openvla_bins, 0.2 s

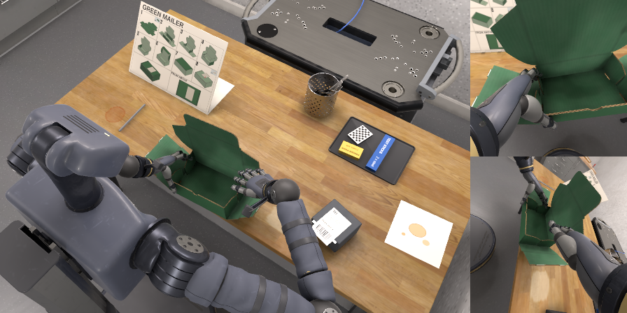R 62 138 1263, 2 58 82, -53 -69 50, 28, tips 55 104 74, 27 140 101, 4 153 102, -18 145 97, -40 123 85. L -184 79 1455, 50 66 56, -35 75 -57, 96, tips 4 -3 125, 22 -131 106, 3 -130 108, -12 -131 105, -31 -125 83. Base. Camera 2063, 0 -55 -83

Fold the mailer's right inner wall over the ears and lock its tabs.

96 115 138 130 139 147 75 128 128 128 128 128 128 128 128 128 128 128 128 128 128 128 128 128 128 128 128 128 255 128 128 128 128 128 128 128 128 128 128 128 128 128 128 128 128 128 128
